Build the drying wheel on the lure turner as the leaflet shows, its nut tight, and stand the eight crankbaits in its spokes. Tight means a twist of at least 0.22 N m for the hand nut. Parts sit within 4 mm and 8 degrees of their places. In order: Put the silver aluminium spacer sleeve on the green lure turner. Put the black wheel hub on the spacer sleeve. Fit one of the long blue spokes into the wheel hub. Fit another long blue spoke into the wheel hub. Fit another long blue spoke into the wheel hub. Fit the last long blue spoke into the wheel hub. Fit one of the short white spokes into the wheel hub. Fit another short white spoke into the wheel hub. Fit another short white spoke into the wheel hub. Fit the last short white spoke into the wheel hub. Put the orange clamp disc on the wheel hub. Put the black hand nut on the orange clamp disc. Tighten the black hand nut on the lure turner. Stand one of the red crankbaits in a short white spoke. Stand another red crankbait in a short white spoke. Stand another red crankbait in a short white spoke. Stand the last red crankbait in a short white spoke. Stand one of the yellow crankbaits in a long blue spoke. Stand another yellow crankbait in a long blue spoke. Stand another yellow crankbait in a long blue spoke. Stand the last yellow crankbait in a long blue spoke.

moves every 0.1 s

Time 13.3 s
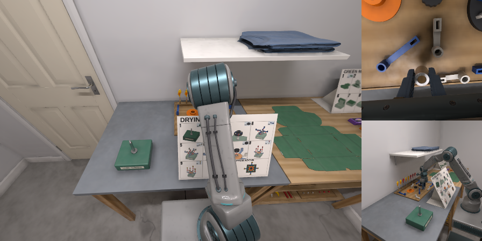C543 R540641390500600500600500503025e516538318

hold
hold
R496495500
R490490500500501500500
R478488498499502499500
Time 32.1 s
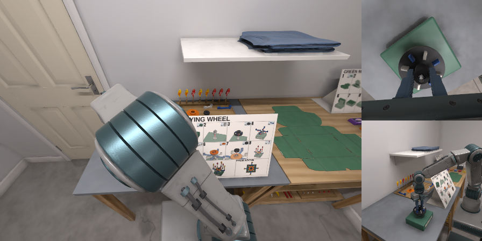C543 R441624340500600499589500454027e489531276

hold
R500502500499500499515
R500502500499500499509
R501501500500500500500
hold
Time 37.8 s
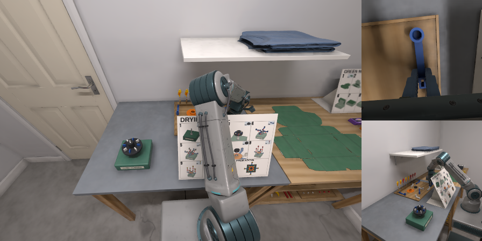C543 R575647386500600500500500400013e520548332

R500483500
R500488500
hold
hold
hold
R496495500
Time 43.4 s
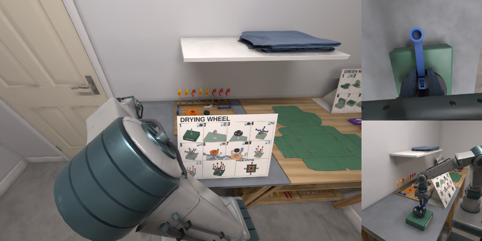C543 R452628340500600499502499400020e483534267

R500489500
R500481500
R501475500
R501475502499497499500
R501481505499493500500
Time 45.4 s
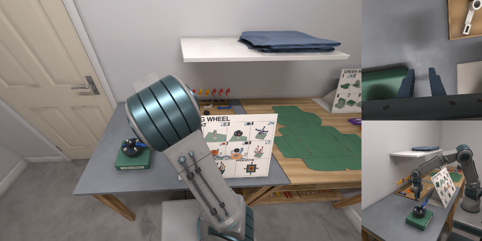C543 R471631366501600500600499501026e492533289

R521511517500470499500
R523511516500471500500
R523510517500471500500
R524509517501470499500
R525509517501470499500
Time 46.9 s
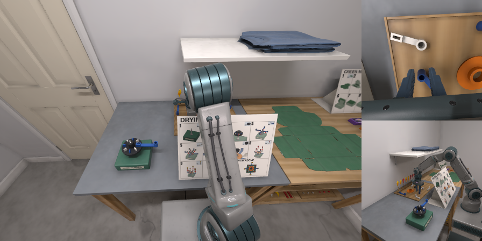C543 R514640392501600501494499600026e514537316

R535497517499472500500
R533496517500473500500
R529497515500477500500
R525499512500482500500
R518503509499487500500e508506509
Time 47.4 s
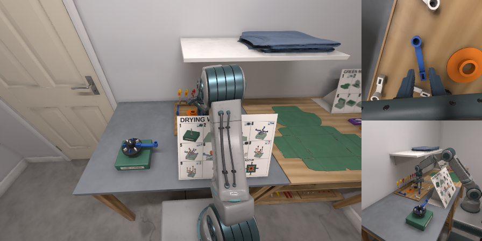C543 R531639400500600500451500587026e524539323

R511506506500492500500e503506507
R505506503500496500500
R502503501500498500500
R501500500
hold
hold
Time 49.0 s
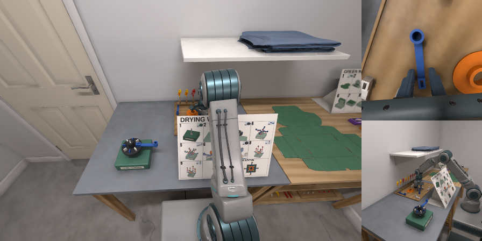C543 R534650402500600500444500583026e525544329

hold
hold
hold
R500499500
R500495500
R500489500
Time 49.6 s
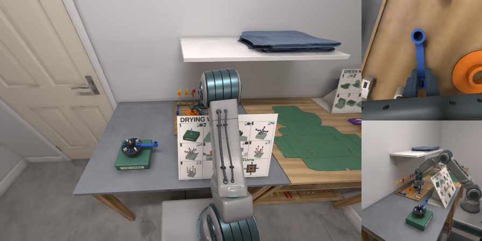C543 R534649402500600500444500583013e525544328

R500484499
R500482499
R500488500
hold
hold
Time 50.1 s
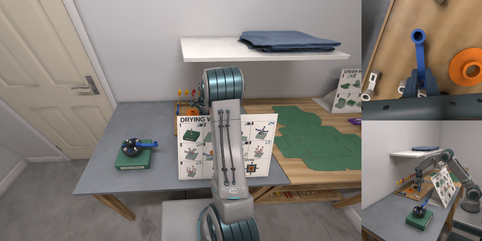C543 R534643402500600500444500583012e526542326

hold
R497495497
R491491493501501500500
R481489485502503500500
R472490478502505501500
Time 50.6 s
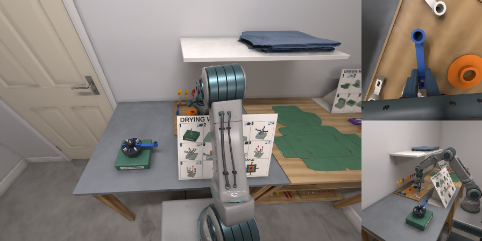C543 R529640399500600501446499584012e524539322

R462490472501506501500e484483472
R455490468501507500500
R451489466501507500500
R450488466501507501500
R450486467501507501500
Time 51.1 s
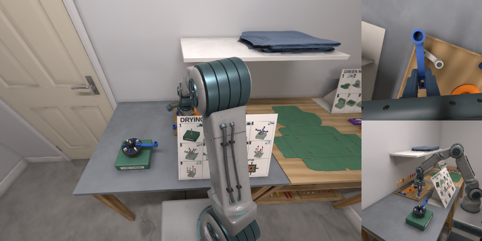C543 R503634381500600505458496591012e516530306

R449485468500508501500
R449483469499508501500
R449483469499508501500
R449482470499507500500
R449480470499507500500
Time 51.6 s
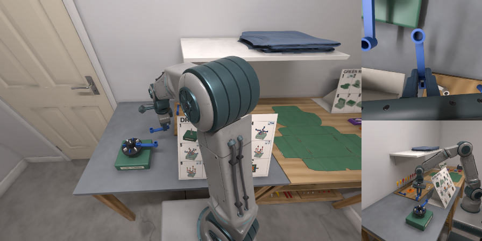C543 R478626366500600504470496595012e512526293

R449479471498508501500
R449479471498508501500
R449480472498508500500e484502490
R449481472498508500500
R450484473498508500500
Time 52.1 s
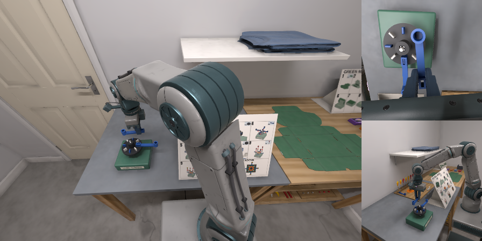C543 R448614349500600501486499599012e505527288

R455489475498507501500
R462498479499506501500
R470506483499505500500
R480516489499503500500
R488522493499502500500
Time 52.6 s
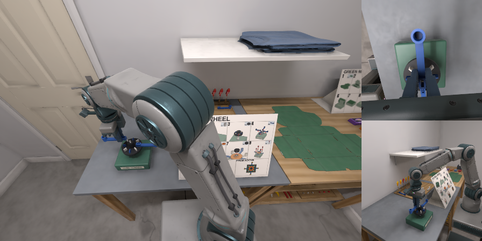C543 R431617340501600499495501600012e496530288

R494520497
R498515499
R500508500
hold
hold
R499502500
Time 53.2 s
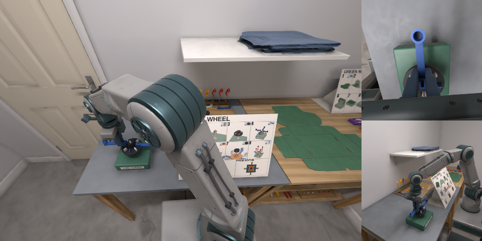C543 R430622339501600499496501600012e494532289

R497504501501499500500
R497504501
R499504500
R501504500
R501505500
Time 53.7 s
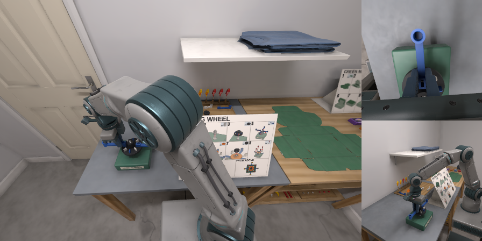C543 R429624340501600500495500600012e492532289

R500506500
R500506500
R500506500
R500506500
R500504500
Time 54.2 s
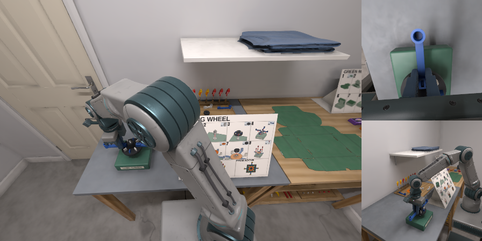C543 R429627340501600500495500600012e491533290

hold
hold
R501501500500500500515
R501501500500500500507
hold
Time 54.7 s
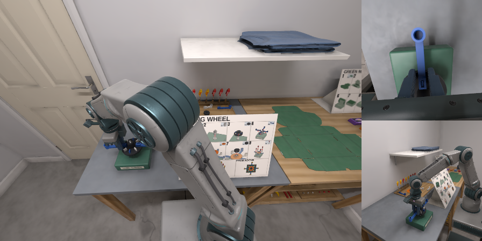C543 R429628340501600500495500600022e491533290

hold
R500496500
R500489500
R500481500
R500475500
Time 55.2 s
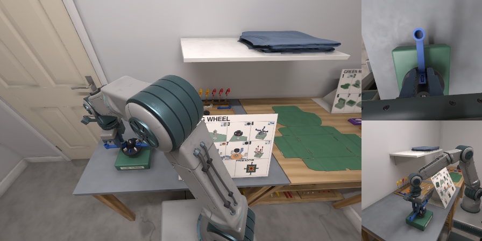C543 R429622340501600500495500600019e493532289

R501477504500499500500
R503484511501497500500
R506494522502494500500
R510503533503490500500e496505510
R514512542504487499500
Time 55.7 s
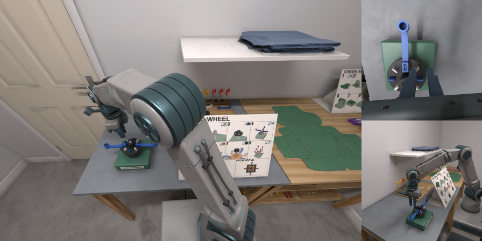C543 R433618351501600503483497599019e494532291

R517518549505484499500
R521522553505483499506
R523524554506482499500
R524524553506481498500
R526523552507481498500
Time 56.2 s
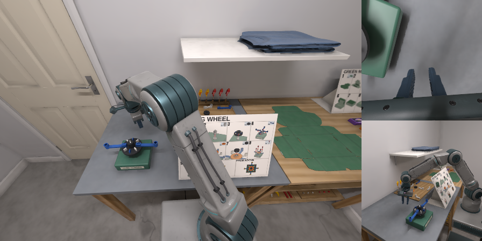C543 R445630379501599513452489587025e493539305

R528522552507481498500
R530520551507481497500
R532519551507480496500e507514526
R533517551507480495500
R535513550507479495500
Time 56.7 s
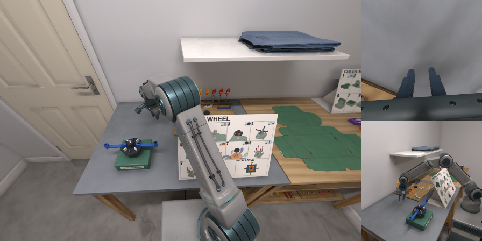C543 R461641406501597525423485562025e497546320

R538509550507478494500
R540504548507478493500
R541499546507478493500
R541494543506479492500
R539490537505480492500
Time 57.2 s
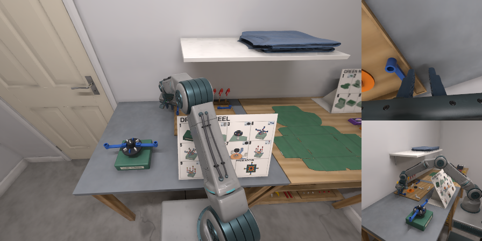C543 R483641431501593535403492524025e509553333

R532489529505483493500
R527489521504486494500
R520494514503490495500
R512502509502494497500
R505505504501497499500
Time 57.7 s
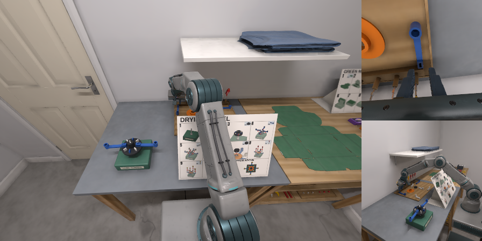C543 R494638440501591541400499504025e517554337

hold
hold
R500500500
hold
R501503500
R501509500500499499500
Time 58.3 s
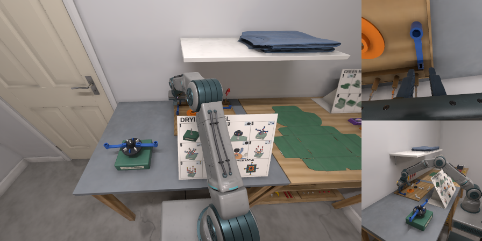C543 R494640440501591541400500504025e518555337

R501515501
R500518501e495507504
R500517500e495506504
R500512500e497504503
R500507500
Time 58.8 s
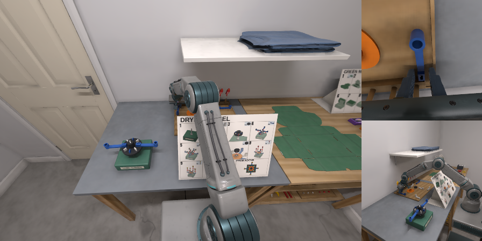C543 R495648440501591541400500503025e516558339

R500504499
hold
hold
R500499500500500501481
hold
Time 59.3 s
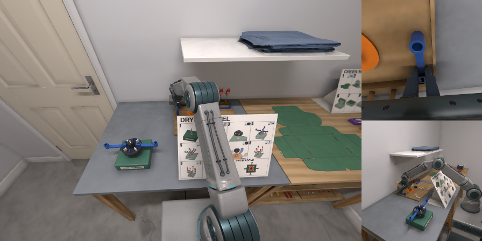C543 R495648440501591541400500503012e516558339

R500500500500500500500
hold
R500497500
R501492500
R500486500
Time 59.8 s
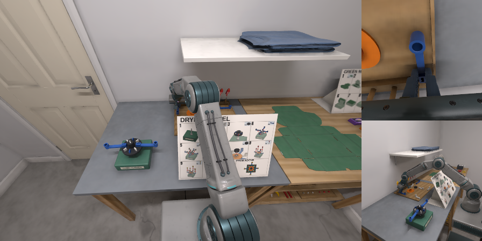C543 R495646440501591541400500503012e516557339

R500482500
R500485500
R500492500
hold
hold
hold
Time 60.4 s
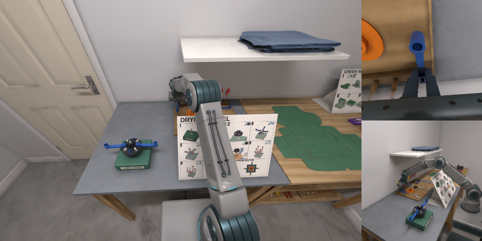C543 R494641440501591541400500503012e517556338

R498496496
R495493491501501500500
R489494481502501500500
R482497470502501500500
R476496459
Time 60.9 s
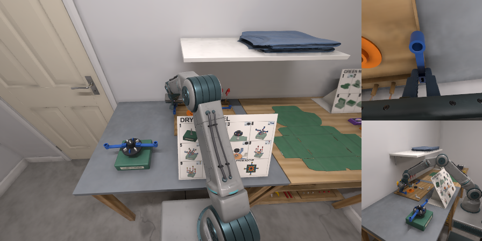C543 R488639430501590543400500504012e514549331

R473494452501500500500
R472490448501500500500
R472487446
R472483445500499499500e488477458
R473481446
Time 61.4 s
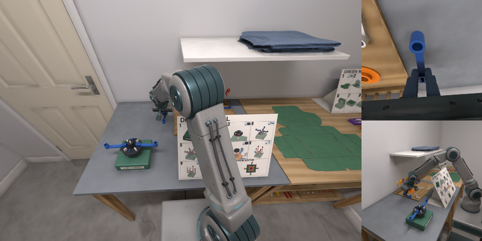C543 R475633405501589545400500503012e507536311

R473479446499499499500
R475478447498499499500
R475477447498499499500
R475476447498499499500
R476475447498498499500
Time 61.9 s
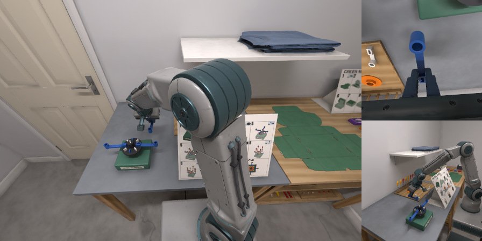C543 R460620373502590543400501501012e509527291

R477475447
R476477446498499500500
R476479445498499500500
R477484445498498500500
R479489447
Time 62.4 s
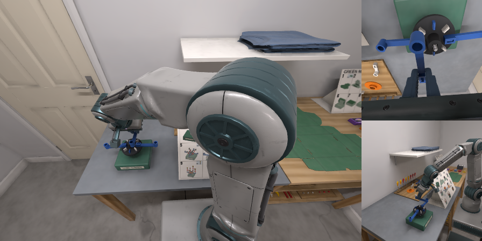C543 R448610347501591541400502498012e515522278

R483499455
R486508464
R490518475
R494524484499499501500
R497522492
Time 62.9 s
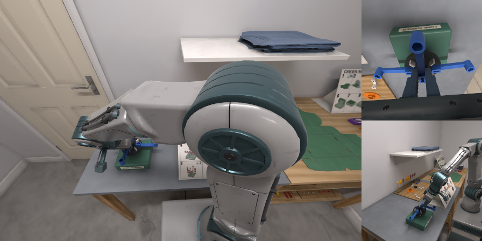C543 R442617329500591541400501497012e514522275

R499515497
R500508499
hold
hold
hold
R500502500
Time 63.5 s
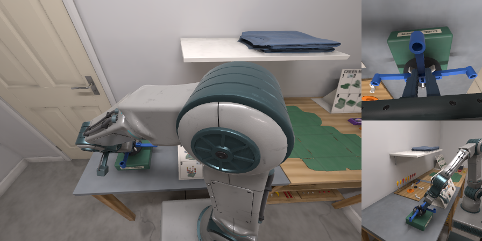C543 R441620329500591540400501497012e512523276

R501504500
R501505500
R500505500
R500505500
R500505500
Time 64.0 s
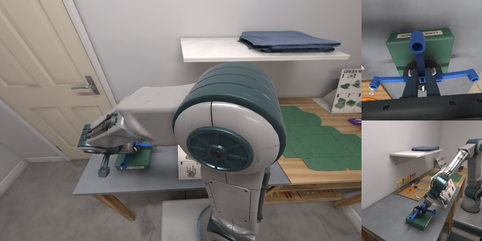C543 R441622329500591541400501497012e511523276

R500505500
R500507500
R500507500
R500506500
R500504500
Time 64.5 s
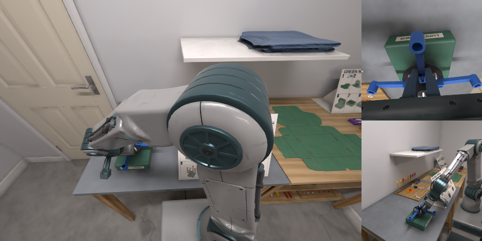C543 R441626329500591540400501497012e509523277

hold
hold
R501500500499500500514
R501500500499500500507
R500500500
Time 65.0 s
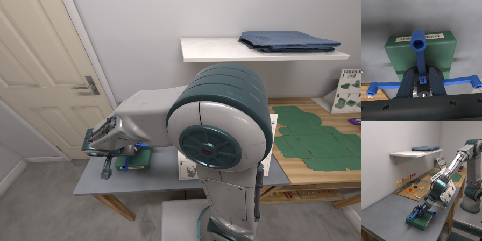C543 R442626329500592540400501497026e509523277

hold
hold
hold
R500496500
R500490500
R501482500
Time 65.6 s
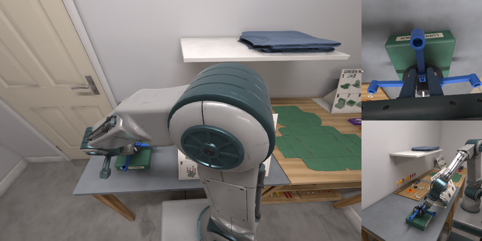C543 R441624329500592540400501497019e510523277

R501476500
R502476504500502501500
R505481512501505502500
R512486523501510504500
R518490534501516506500
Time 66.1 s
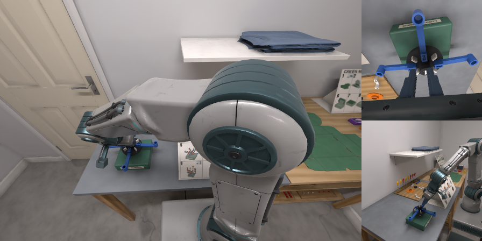C543 R443614332500591541400499502019e515522275

R525494543502521509500
R531499548502524511500
R536501550502526512511
R538503550503526512500
R540504548503526512500
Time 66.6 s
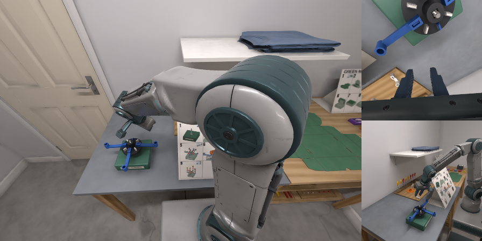C543 R461613359501590544415478547030e518522279

R541504547503526513500
R543505545504526513500e499502509
R544506544504525513500e498502510
R544506542503525514500
R547506542503525515500
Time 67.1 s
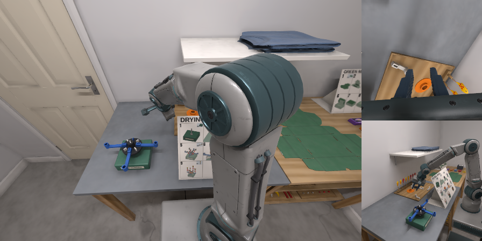C543 R484616383501587549454457578030e518523285

R548507540504525515500
R548507538504525515500
R549507536503524515500
R550507536503524515500
R551507535503524516500
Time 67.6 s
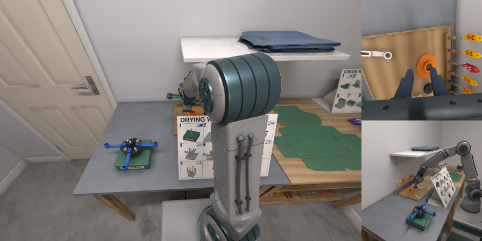C543 R510620403501585553507447584030e521526297

R551507533503523516500
R553507532503523516500
R553507530503523517500
R554508529503523517500
R555508528503522517500e525514525
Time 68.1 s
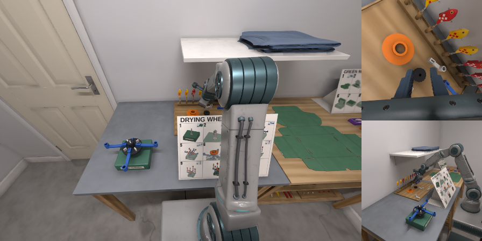C543 R539624420499582558557453567030e532531311

R555508527502522518500
R554508526502522518500
R556509524502522518500
R556509522502521517500
R555510520502520517500
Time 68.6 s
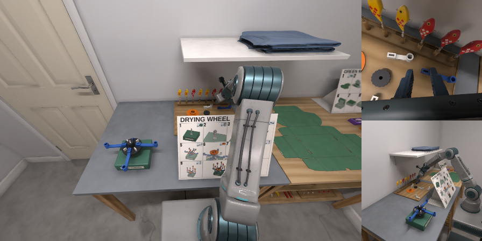C543 R569628433497579561591476534030e547541323

R550511517502518516500
R543512514501516514500
R535512510501513511500
R524513507501509507500
R514512503501505504500
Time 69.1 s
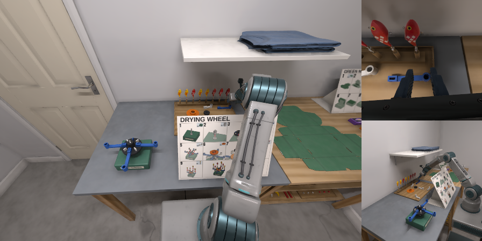C543 R590635440496577564600499508030e560551331

R506508501
R502504500
R500501500500500500500
hold
hold
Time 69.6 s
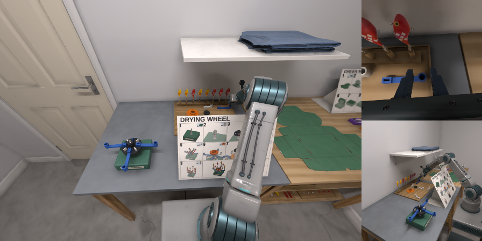C543 R592637441496577564600500506030e562552332

R499505502
R499511503
R499517503
R500518501
R500515500
